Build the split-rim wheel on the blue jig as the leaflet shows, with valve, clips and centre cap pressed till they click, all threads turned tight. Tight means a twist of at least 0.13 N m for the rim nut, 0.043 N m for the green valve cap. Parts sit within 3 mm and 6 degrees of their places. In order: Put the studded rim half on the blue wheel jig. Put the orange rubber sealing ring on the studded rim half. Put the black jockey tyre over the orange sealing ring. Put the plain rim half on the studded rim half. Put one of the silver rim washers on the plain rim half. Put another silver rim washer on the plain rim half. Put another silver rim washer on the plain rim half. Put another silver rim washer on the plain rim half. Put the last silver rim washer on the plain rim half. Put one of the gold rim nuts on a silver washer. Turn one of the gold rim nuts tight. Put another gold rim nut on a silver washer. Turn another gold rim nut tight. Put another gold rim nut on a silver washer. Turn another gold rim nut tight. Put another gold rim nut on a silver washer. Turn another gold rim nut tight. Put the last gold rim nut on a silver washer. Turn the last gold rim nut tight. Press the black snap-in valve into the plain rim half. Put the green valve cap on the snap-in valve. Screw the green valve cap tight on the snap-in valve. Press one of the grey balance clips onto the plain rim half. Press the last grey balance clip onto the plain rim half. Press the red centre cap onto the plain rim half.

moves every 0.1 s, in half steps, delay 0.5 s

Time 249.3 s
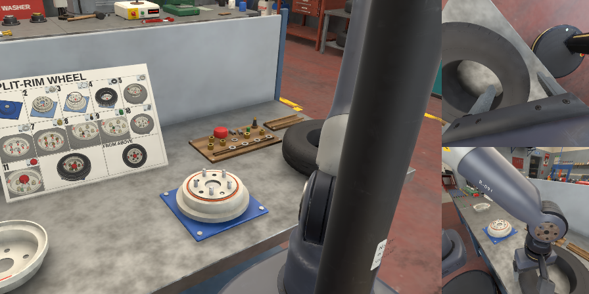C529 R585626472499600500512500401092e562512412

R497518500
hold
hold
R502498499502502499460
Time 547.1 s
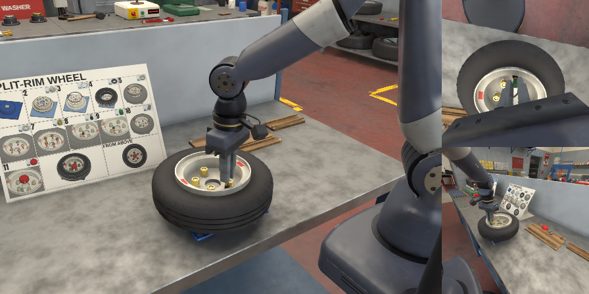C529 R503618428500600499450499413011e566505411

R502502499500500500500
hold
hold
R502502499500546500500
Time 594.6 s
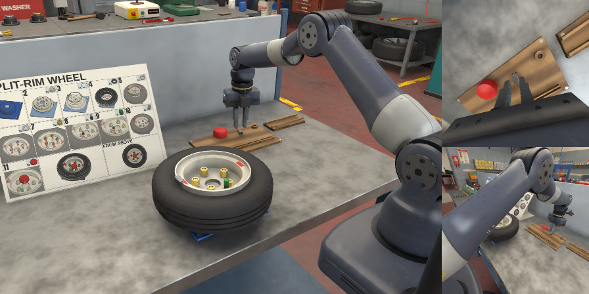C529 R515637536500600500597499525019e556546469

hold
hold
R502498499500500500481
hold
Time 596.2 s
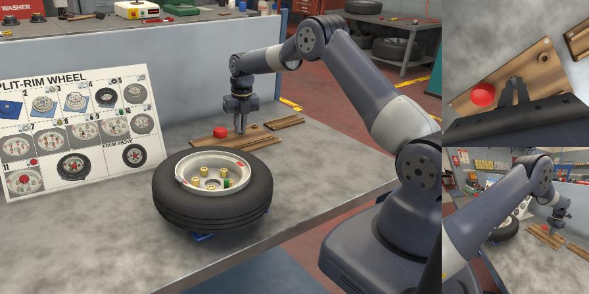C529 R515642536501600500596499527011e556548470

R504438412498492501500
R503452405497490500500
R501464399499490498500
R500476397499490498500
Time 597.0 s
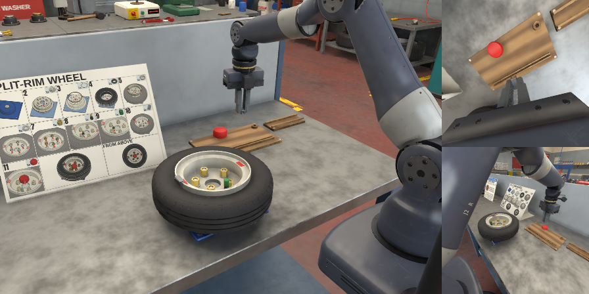C529 R514613514500600500594500534011e562522451

R506498395497490500500
R501500402498492501500
R498506408500492500500
R502510416500492500500
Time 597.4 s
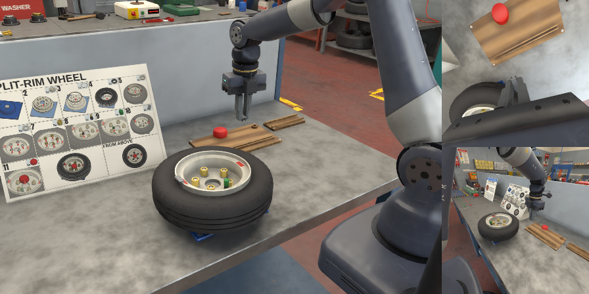C529 R513609490500600500591500542011e566511436

R503514438498492501500
R503518460
R503512480
hold
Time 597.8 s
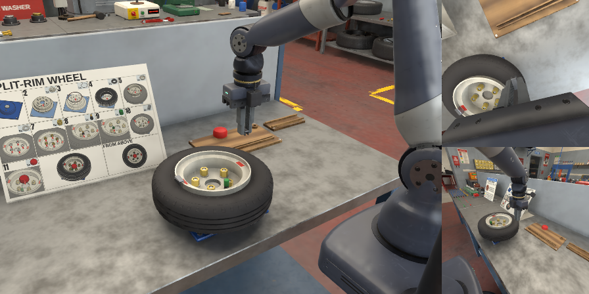C529 R514609468500600500587500549011e571505423

hold
hold
hold
hold
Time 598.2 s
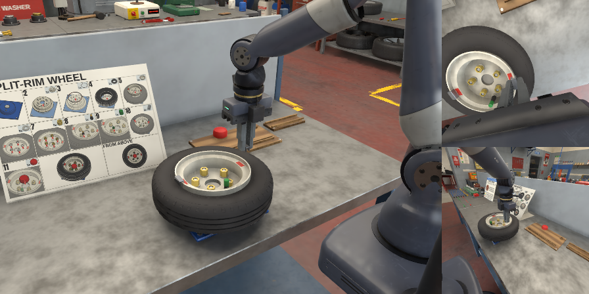C529 R514612453500600500585500553011e572503418

R501500502
hold
hold
hold
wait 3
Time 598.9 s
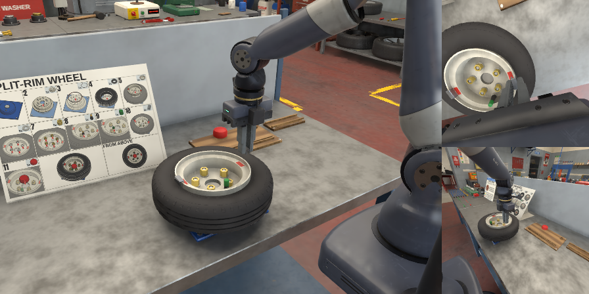C529 R514613453500600500585500553011e572503418

R502508499
R500518497
R502520499
R502518499
R503512500
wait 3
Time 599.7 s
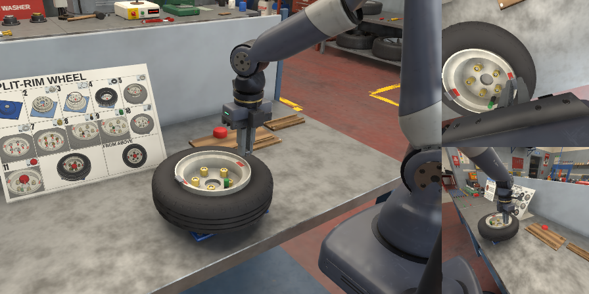C529 R513615453500600500585500553011e571504418

hold
hold
hold
R500506500
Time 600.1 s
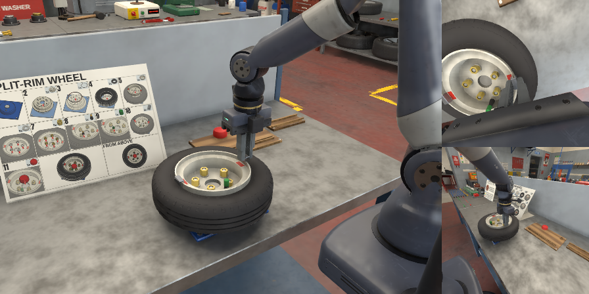C529 R514618453500600500585500553011e569505419

R498516501
R500520500
R503516500
R503510500
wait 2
R502504499
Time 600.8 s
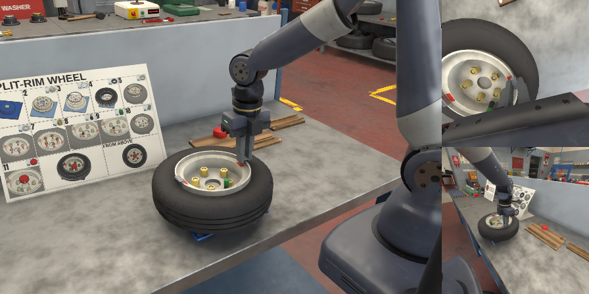C529 R513620453500600500585500553011e568505420

R502500499
R500498500
R500496500
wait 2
R500496500500500500514
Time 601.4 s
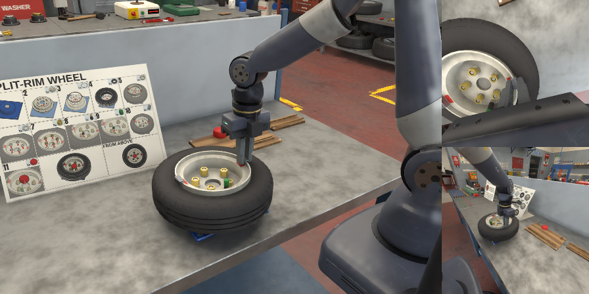C529 R513621453500600500585500553011e568506420

R500496500500500500507
hold
hold
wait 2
R502478503
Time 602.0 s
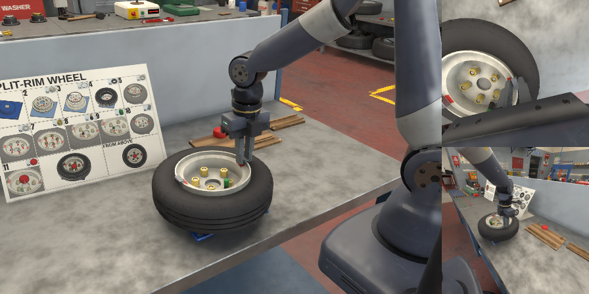C529 R513620453500600500585500553019e568506420

R501460512500500500505
R495462536
R488474564500500500506
R485488586
R484496598500500500506
R483500600
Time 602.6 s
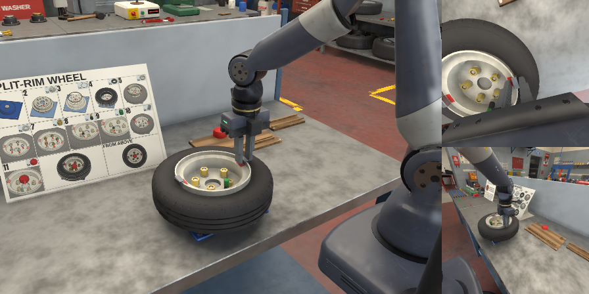C529 R513619453500600500585500553018e569505420

R482502599500500500506
R482504596
R484506598503500500506
R484506598
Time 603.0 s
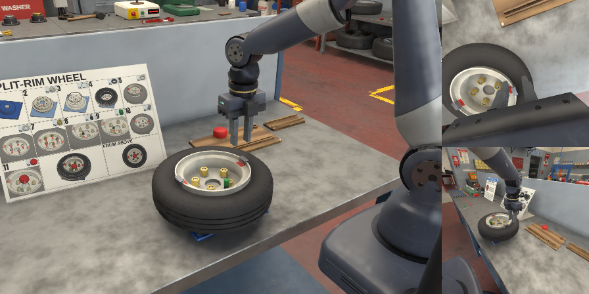C529 R511613466500600500585500553029e568507424

R482506596501500502505
R483510590
R486516588500500500505
R487522580
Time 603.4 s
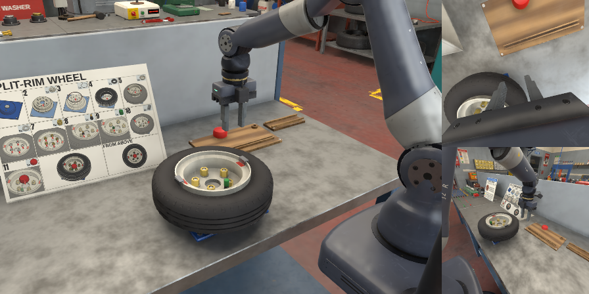C529 R506613487501600499585500553041e561514437

R489528571
R492538559
R495548549
R497548532
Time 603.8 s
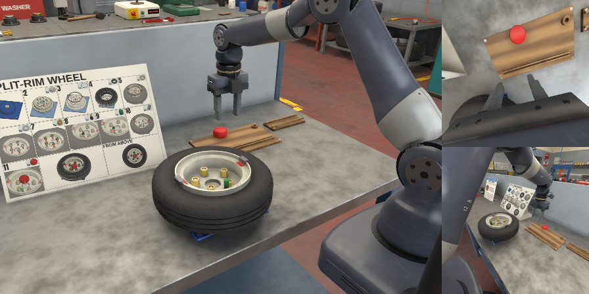C529 R502615509500600500585500553052e556525450

R498542517503500500505
R498524504
hold
R503498498500500500497
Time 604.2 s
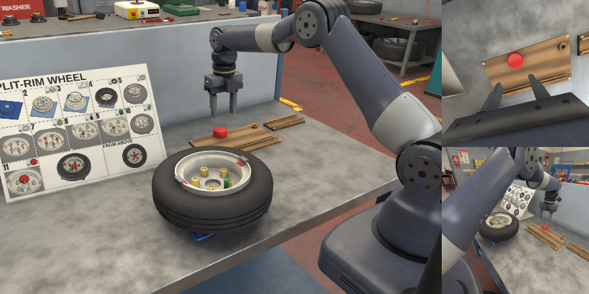C529 R500622525501600499585500553057e551540461

hold
hold
hold
hold
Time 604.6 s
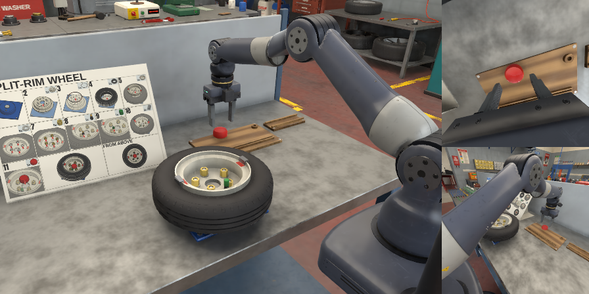C529 R499630529501600500585499553062e549547465

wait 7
R500508497
R500516497
R500518497
R502516499
R502518499
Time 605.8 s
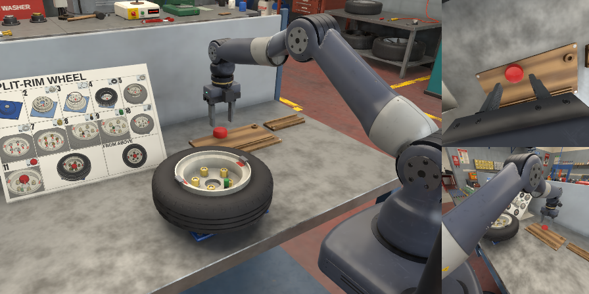C529 R499630529501600500585499553059e549547465

R500520500
R499522498
R499520498
R502512499
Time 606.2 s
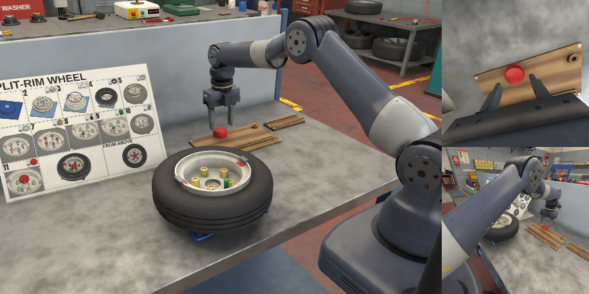C529 R499634529501600500585499553059e549549466

hold
hold
R502498499501500502460
R502498499501500502460
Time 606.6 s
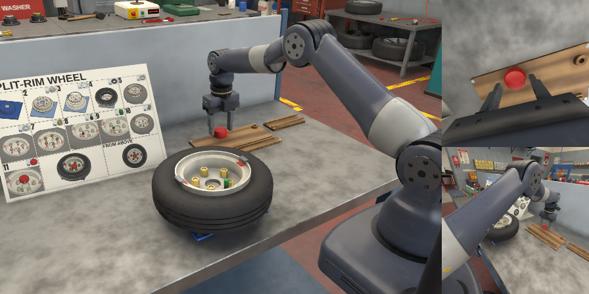C529 R498639529501600500585499553059e548550466

R502498499500500500460
R502498499500500500460
R502498499500500500490
R502498499500500500490
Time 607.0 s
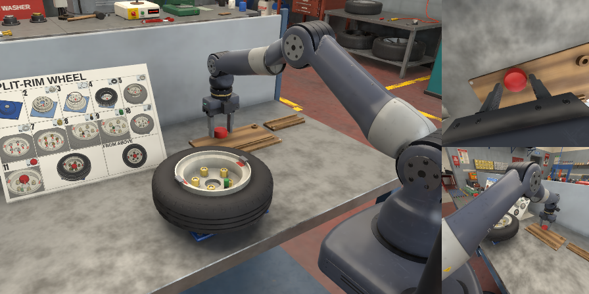C529 R498640529501600500585499553059e548551467

R502498499500500500490
hold
hold
hold
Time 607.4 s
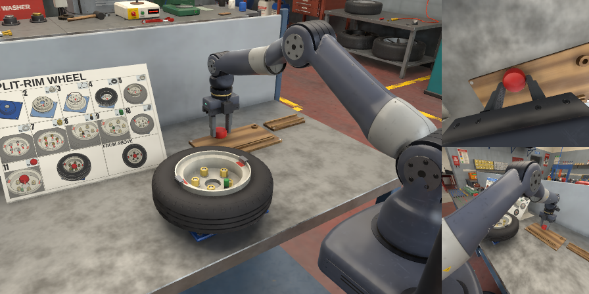C529 R498640529501600500585499553047e548551466

hold
R502472499
R502442493
R502418473
R500410450
R501418424
R502438403
R502458393
R501470392
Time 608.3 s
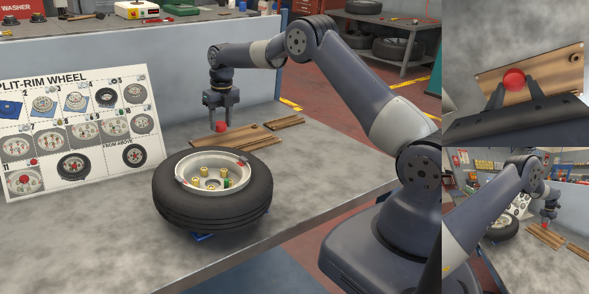C529 R498632528500600501585499553047e549548465

R500478390
R498484388
R496488388
R495494391
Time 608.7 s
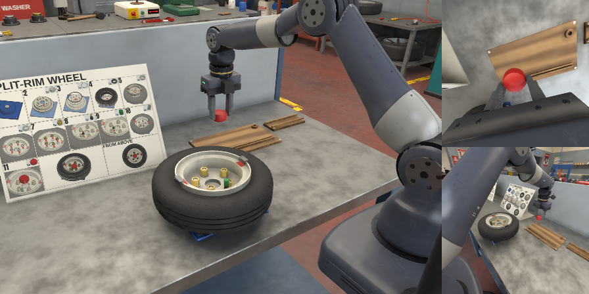C529 R498616510500600501585499553047e552531453

R499498393
R504502392
R502504396
R498506404
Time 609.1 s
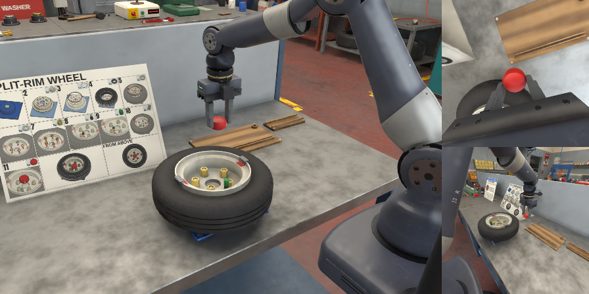C529 R497612486500600501585499553047e556518438

R498510411
R501512419
R503518440
R502522463
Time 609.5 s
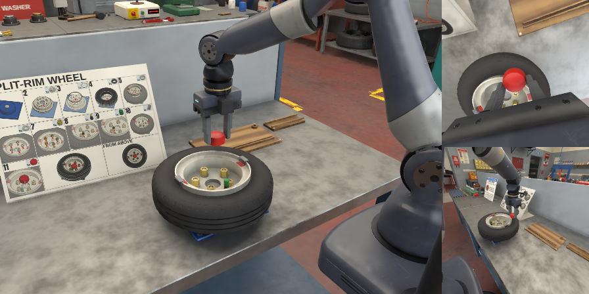C529 R496612462500600501585499553047e559511426

R501516484
R502504496
hold
hold
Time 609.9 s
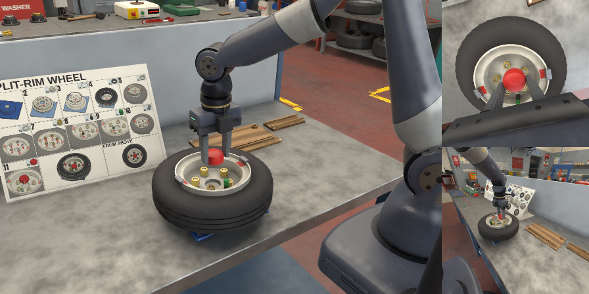C529 R496616443501600501585499553047e560508417

hold
hold
hold
R501500502
hold
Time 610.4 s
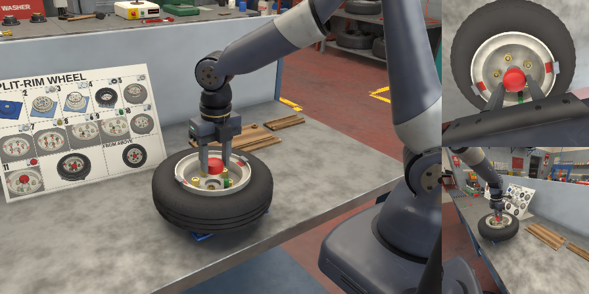C529 R496618441501600500585499553047e559508416

hold
R503498500
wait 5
R502510499
R502520499
R503524498
R502522496
R502514496
hold
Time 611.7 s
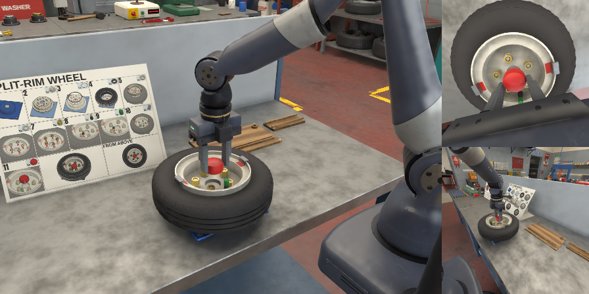C529 R495618441501600500585499553047e559508416

hold
hold
hold
hold
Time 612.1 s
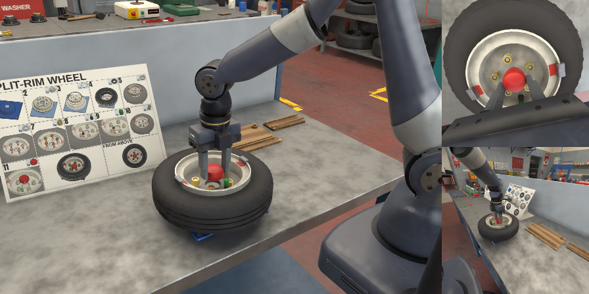C529 R495623440500600500585499553047e557510417

hold
R501500502
R500502503
R501508502
R502514499
R502516499
R503516500
R501516502
R500516500
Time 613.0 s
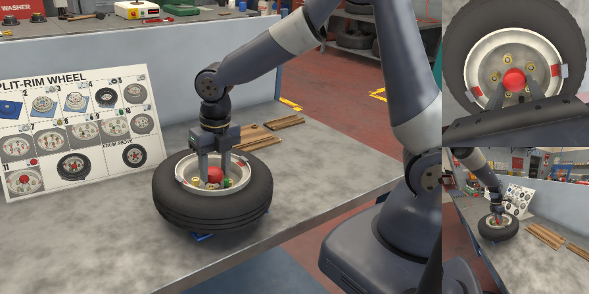C529 R495624440501600500585499553047e556510417

R500514500
hold
hold
R500508500
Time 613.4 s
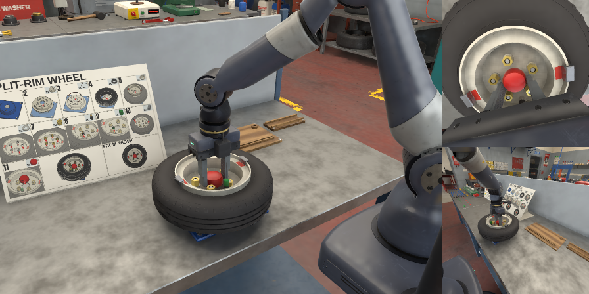C529 R495627440501600500585499553047e554512418

R499502498
R499500498
R499498498
hold
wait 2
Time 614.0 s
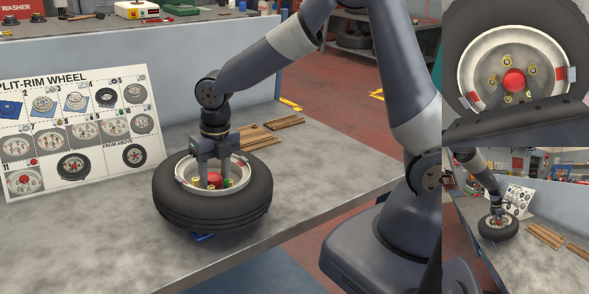C529 R495628440500600501585499553047e554512418

hold
hold
R499498498498500501514
R499498498498500501505
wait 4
